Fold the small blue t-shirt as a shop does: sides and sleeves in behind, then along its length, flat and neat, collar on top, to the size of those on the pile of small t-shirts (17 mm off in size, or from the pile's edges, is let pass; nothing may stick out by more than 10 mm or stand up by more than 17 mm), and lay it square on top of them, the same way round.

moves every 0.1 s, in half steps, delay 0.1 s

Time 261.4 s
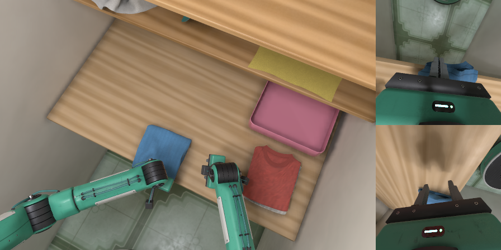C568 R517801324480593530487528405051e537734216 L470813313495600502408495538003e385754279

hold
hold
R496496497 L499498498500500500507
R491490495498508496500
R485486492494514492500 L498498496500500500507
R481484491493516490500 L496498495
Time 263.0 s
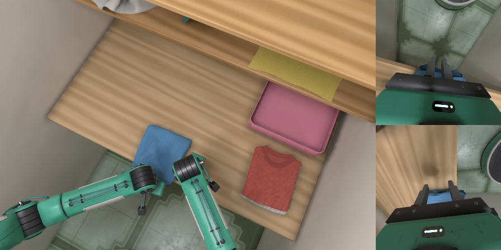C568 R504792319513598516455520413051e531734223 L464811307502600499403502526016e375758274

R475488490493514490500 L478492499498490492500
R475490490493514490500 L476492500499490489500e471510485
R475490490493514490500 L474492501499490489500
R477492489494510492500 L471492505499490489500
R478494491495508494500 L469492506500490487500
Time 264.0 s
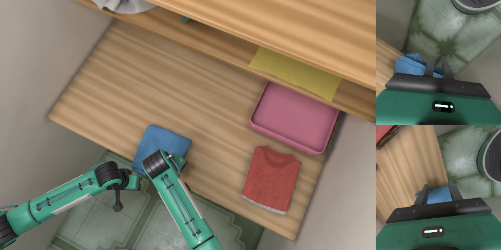C568 R492789314529596504445520419051e522735230 L448807310526597501404526507027e352762266

R477502489501502493500 L463492511501488484508
R477504489503500492500 L465492510500488482500
R478506491505500491506 L465492510502486481507
R480508490505500491500 L467494509502486481500
R480508490506500490504 L469494510503486483508
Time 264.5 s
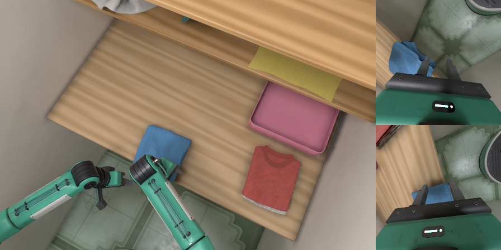C568 R486791312536593506446527420057e518737231 L438805313541591506409541496042e338762258

R480510490508500489500 L473494508503484483500
R480512490510500489504 L475494507505484482507e470502461
R480514490512500488500 L479496508505484482500
R481514489513500490504 L483496506505482482508
R482516491513500490500 L486496504505480482500
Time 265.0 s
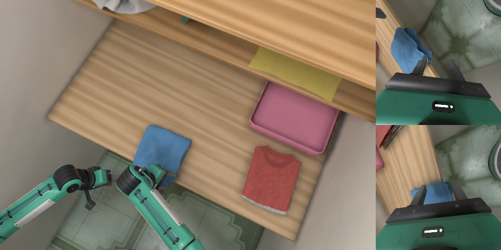C568 R480794310546588515449540424069e515740229 L431804316554583517419556484065e330762248

R482516491514500487504 L492496502504480485508
R482518491516498486500 L496498500504482485500
R482518491516498488504 L499500498504480485507
R482520491516498488500 L502504499501480484500
R482520491516498488504 L505506502499480483508e518508458
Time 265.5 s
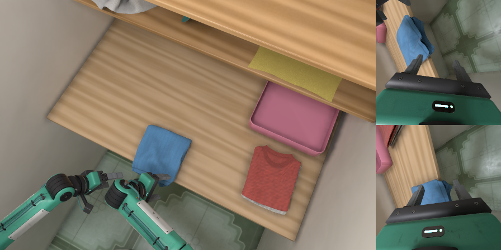C568 R475800308556578528456556430077e511744228 L430804317561573530432568472080e329763236

R483522492518498487500 L507510501496480482500
R486522493518496487504 L510510502497482479500
R485522492519496489500 L510512502497484479500
R485522492519496489504e486508498 L511514504497484479500
R488522493517496490500 L511516504497484479500
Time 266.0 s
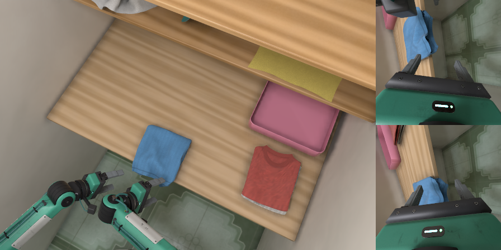C568 R471806306563565542466572440088e507747226 L433808318569562538452578460088e333764228

R489522494517496490500 L512516503499486478500
R488524493517496490500 L514514502500486480500e516506486
R488524493517496490500 L514514502500486482500e516506488
R488522493518494491500 L514514502503488483500e514504496
R490518494516494492500 L514512502504490485500
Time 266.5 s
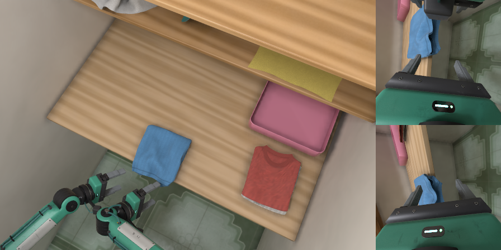C568 R468812305567552553474583451089e502750224 L436812319573550546471584454088e336765225

R494512496509498496500 L509506500502492490500
hold
hold
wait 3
R503498496 L504498498
R505498496
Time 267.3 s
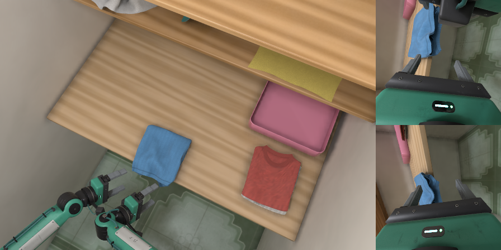C568 R467814305567547557477586455089e500751223 L437814320574545550478586455088e337766224

L504498498
hold
hold
hold
R504498505502498499506 L506498504503502501506
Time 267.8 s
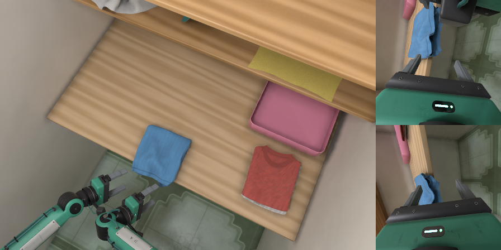C568 R467814305567547557477586455089e500751223 L438814320574545550478586455088e337766224

R510496511502498499513 L511500508503502501513
R513496514 L513500514
R511494515500500500507 L514500516500500500507
R511494515 L514500516
R512494516 L516500515
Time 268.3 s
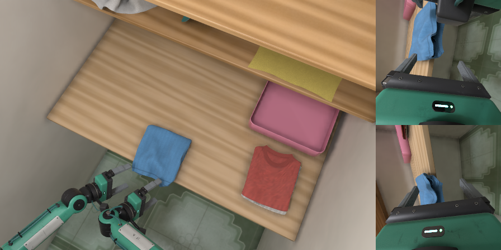C568 R470813309567547558478587455108e501750225 L441814324574545550477587456108e340767229

R514496516 L517498516
R515496517 L517498516
R516496519 L519498517
R516496519 L519498517
R515496517 L519498517e525504519
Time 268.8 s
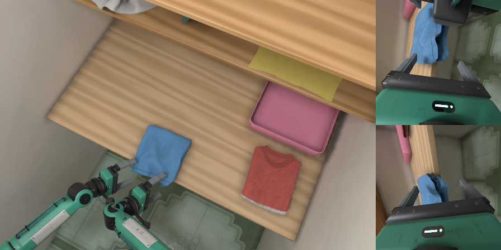C568 R474813314567547558478587455108e502748227 L446814329574545550477587456108e345768234

R515498517 L520498519e525502519
R516498519 L520498519e524502522
R516498519 L519498517e523502520
R516496519 L518494516e521502517
R517494516 L516486515e519502513
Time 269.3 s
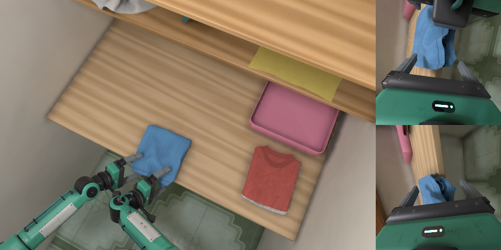C568 R478813320567547558478587455108e502747229 L451814335574545550478587456108e350768239

R513490514 L510482511e517502508
R512484512 L506476508e513500500
R508478507 L504474505e513500499
R504476505 L503472501e509502496
R501478502 L502474499e506502495
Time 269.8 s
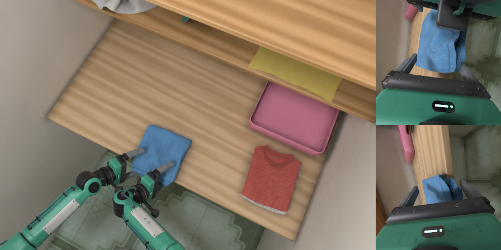C568 R481809323567547558478587455108e504745231 L453808337574545550477587456108e354768238

R501478497 L499476498e505500497
R500480496 L499478498e505500497
R501482497 L501480497e505502497
Le504502500
R500494500
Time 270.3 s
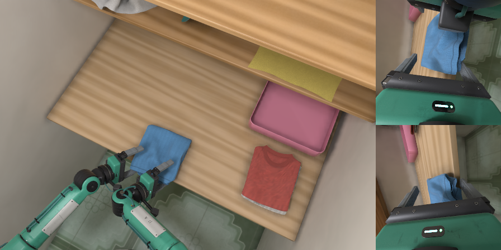C568 R481804323567547558478587455108e506744231 L453803337574545550477587456108e354769237

L499498498
hold
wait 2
L505498496
R500498496500502500500 L506498495
R499502494 L507502492
